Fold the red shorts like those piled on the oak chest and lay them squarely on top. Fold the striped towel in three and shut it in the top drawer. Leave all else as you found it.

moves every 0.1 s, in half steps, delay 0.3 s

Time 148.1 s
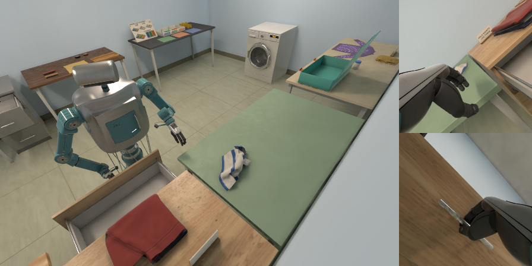C542 R337773433560546434531411467000t514543623i519556624m504554623e264715455 L451720474523594475437534570046t515484624i521423625m504423625e419719567

Rt501479502i502517501m500516502
Rt500486501i501511501m500514502
Rt500492500m500507500
Rm500503500
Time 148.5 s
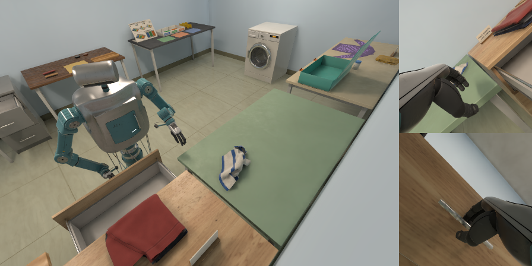C542 R337773433560546434532411467033t515524625i520573625m504571625e264715455 L451720474523594475437534570046t515484624i521423625m504423625e419719567

hold
hold
hold
hold
hold
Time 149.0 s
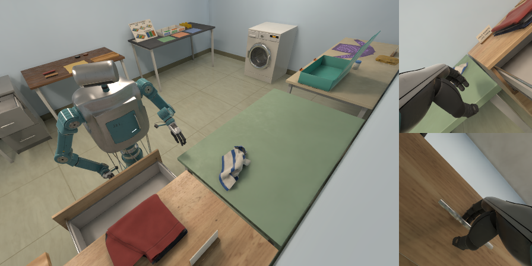C542 R337773433560546434532411467047t515516624i521578626m504578625e264715455 L451719474523594475437534570046t515484624i521423625m504423625e419719567

hold
R486488520
R472476539
R467476544502500500500
R470482540502502500500
R470484540
R470486538
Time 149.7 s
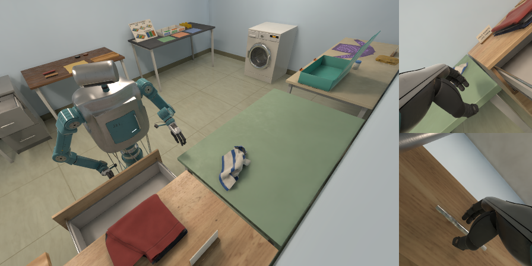C542 R333770439560546435532411466047t515516624i521578626m504578625e259712457 L451719475523594475437534570046t515484624i521423625m504423625e419719567

R481492523
hold
hold
hold
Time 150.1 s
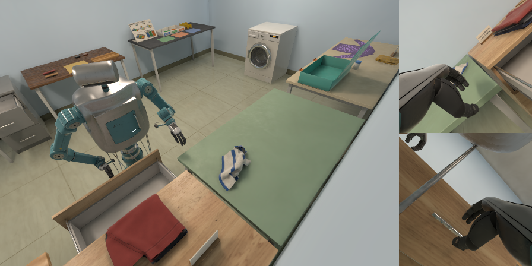C542 R327767446560546434531411466047t515516624i521578626m504578625e256710460 L451719475523594475437534570046t515484624i521423625m504423625e419719567

R500498500 L500498500
R500494500 L500492500e497496497
R500486498e500486500 L500484500e490490494
R500474498e498476500 L498472500e487480495
R500464500e498466500 L498464500e487470495
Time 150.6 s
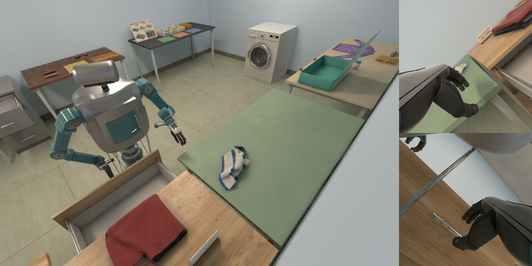C542 R327766446560546434531411466047t515516624i521578626m504578625e256709460 L451719474523594475437534570046t515484624i521423625m504423625e419719566

R500456502e496460499 L500454500e488462494
R500446500e491456498 L500446500e492460492
R500448500e492456500 L500448500e494460491
R500454500e494458501 L500454500e493460495
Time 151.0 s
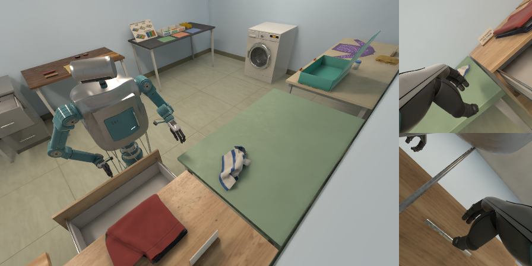C542 R327759446560546434531411466047t515516624i521578626m504578625e255702460 L451711475523594475437534570046t515484624i521423625m504423625e417713565

R500456500e497460503 L500456500e491460498
R500456500500500498500e497460503 L500456500e492458500
R500456500e497460503 L500458500e494458499
R500456500e497460503 L500458500e494460499
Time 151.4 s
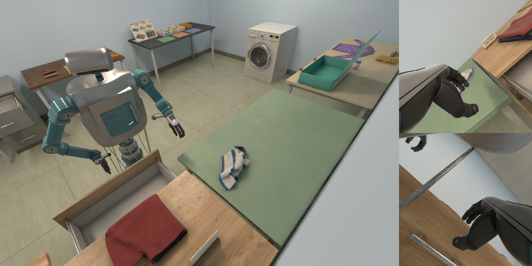C542 R327748446559546434531411466047t515516624i521578626m504578625e253693460 L451700475523594475437534570046t515484624i521423625m504423625e415704563

R500460500e497460503 L500460500e492460500
R500460500e497460503 L500458500e494458499
R500458500e497458503 L500458500e494458499
R500458500e497458503 L500458500e494458499
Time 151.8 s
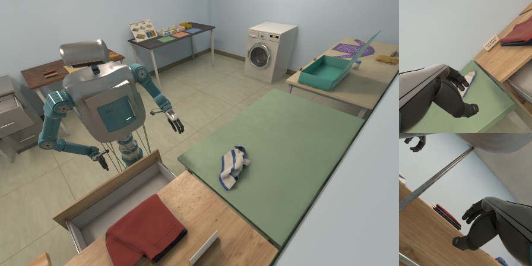C542 R327739446560546434531411466047t515516624i521578626m504578625e253684460 L451691475523594475437534570046t515484624i521423625m504423625e414695563

R500460500e497458503 L500460500e492458500
R500458502e496458501 L500458500e494458499
R500456502e496458501 L500458498e493458497
R500458500e496458501 L500460498e494458499
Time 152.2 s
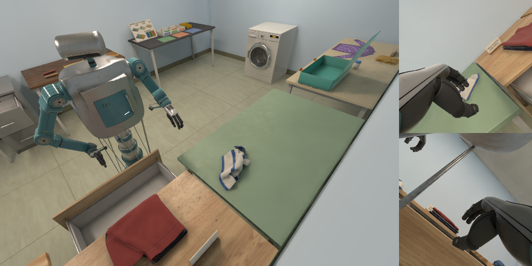C542 R327730446560546434531411466047t515516624i521578626m504578625e252675461 L451682475523594475437534570046t515484624i521423625m504423625e413686563

R500460500500500502500e497458503 L500460500e494458499
R500460500e497458503 L500458500e491460498
R500464498e500460502 L500464500e490460500
R500472498e505468505 L500474500e486462503
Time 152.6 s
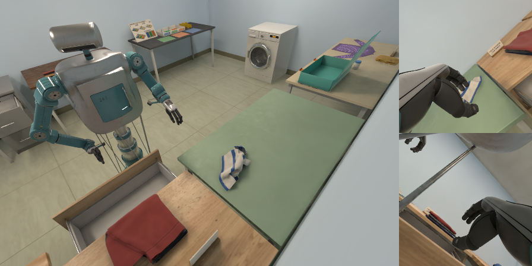C542 R327720446560546434531411466047t515516624i521578626m504578625e251666461 L451673474523594475437534570046t515484624i521423625m504423625e411677562

R500484500e505480503 L500486500e488478501
Le494494499
R500498500
hold
